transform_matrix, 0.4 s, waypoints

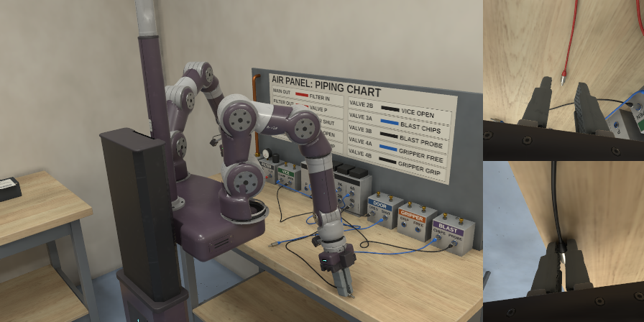R 254 -373 16, 0 -30 -96, 100 -3 1, 12. L 449 325 139, 3 -25 -97, 99 13 -1, 32. Base. Camera -622 -1046 802, 59 74 -34, 77 -64 -6
right matrix: 0.029 1.000 0.000 0.254 0.955 -0.028 -0.296 -0.373 -0.296 0.009 -0.955 0.016; gripper: 0.012
left matrix: -0.127 0.992 0.026 0.449 0.958 0.129 -0.254 0.325 -0.255 -0.008 -0.967 0.139; gripper: 0.032
base: 0.000 0.000 0.000

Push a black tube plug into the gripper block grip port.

right matrix: 0.030 1.000 0.001 0.276 0.955 -0.028 -0.296 -0.369 -0.296 0.010 -0.955 0.071; gripper: 0.000
left matrix: -0.127 0.992 0.025 0.449 0.959 0.129 -0.254 0.325 -0.255 -0.008 -0.967 0.140
